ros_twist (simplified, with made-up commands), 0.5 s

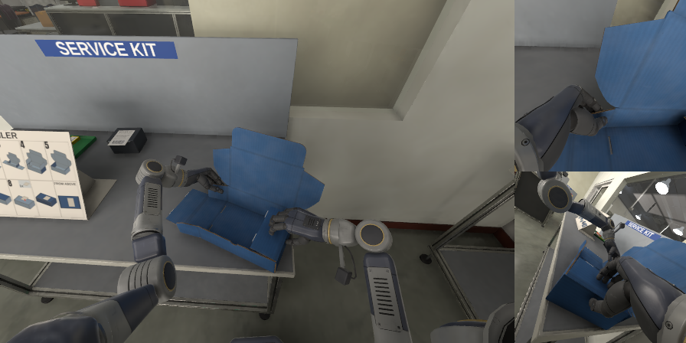R 393 -87 931, 22 40 -89, 41 79 46, 40, tips 15 20 124, 21 75 125, 4 76 125, -12 69 121, -28 71 110. L 599 106 903, -30 -70 -65, -95 30 11, 0, tips 16 -42 123, 18 -54 125, 4 -53 124, -12 -53 121, -29 -52 109. Base. Camera 112 -5 1475, 71 -3 -71, -5 -100 0

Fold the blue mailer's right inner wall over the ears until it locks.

right_twist: {linear: {x: 0.000, y: 0.000, z: 0.000}, angular: {x: 0.00, y: 0.00, z: 0.00}}
right_gripper: {position: 0.039}
right_thumb: {thumb_x: 0.000, thumb_y: 0.000, thumb_z: 0.000}
right_index: {index_x: 0.000, index_y: 0.000, index_z: 0.000}
right_middle: {middle_x: 0.000, middle_y: 0.000, middle_z: 0.000}
right_ring: {ring_x: 0.000, ring_y: 0.000, ring_z: 0.000}
right_little: {little_x: 0.000, little_y: 0.000, little_z: 0.000}
left_twist: {linear: {x: -0.012, y: 0.007, z: -0.004}, angular: {x: -0.08, y: -0.16, z: 0.01}}
left_gripper: {position: 0.000}
left_thumb: {thumb_x: -0.002, thumb_y: 0.001, thumb_z: 0.002}
left_index: {index_x: 0.000, index_y: -0.002, index_z: 0.000}
left_middle: {middle_x: 0.000, middle_y: 0.000, middle_z: 0.000}
left_ring: {ring_x: 0.000, ring_y: 0.000, ring_z: 0.000}
left_little: {little_x: 0.003, little_y: -0.001, little_z: 0.000}
cmd_vel: {linear: {x: 0.000, y: 0.000}, angular: {z: 0.000}}
